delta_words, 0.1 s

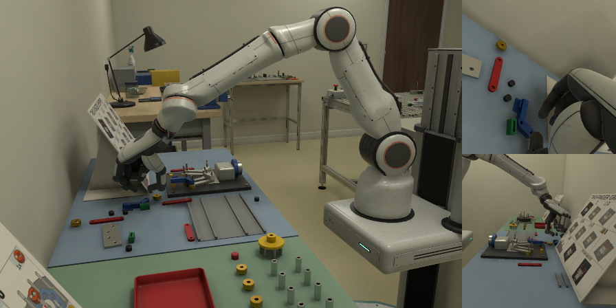R -254 406 1048, 4 97 22, -99 1 17, 14, tips 24 41 155, 24 91 157, 9 62 105, -14 57 94, -31 56 84. Base. Camera 1264, -1 28 96, 100 2 0

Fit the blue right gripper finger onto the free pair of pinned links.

R close 2t500502500i500499500m500499501r500500500l500500500 B500500500
